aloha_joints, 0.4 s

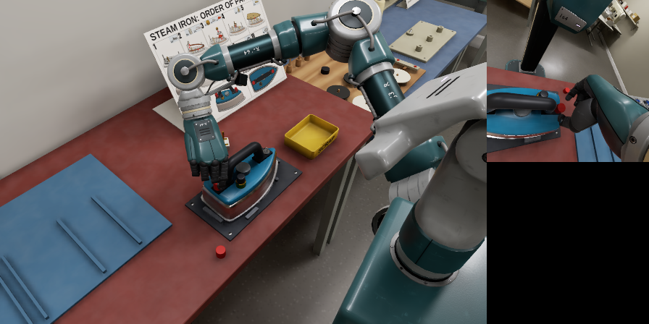R joints 123 35 -124 93 -27 85 76, 446 -88 122, 0 0 -100, -81 59 0, 20, tips 15 22 124, 15 71 126, 6 44 74, -10 40 66, -21 39 60. Torso joints 553. Base. Camera 113 308 707, 38 -57 -72, -83 -56 0
[2.151, 0.618, -2.163, 1.615, -0.463, 1.476, 1.327, 0.21, 0.015, 0.022, 0.124, 0.015, 0.071, 0.126, 0.006, 0.044, 0.074, -0.010, 0.040, 0.066, -0.021, 0.039, 0.060, 0.553, 0.000, 0.000, 0.000]

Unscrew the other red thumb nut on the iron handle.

[2.135, 0.621, -2.168, 1.624, -0.476, 1.457, 1.321, 0.21, 0.015, 0.023, 0.124, 0.015, 0.071, 0.125, 0.006, 0.044, 0.074, -0.010, 0.040, 0.066, -0.021, 0.039, 0.060, 0.553, 0.000, 0.000, 0.000]
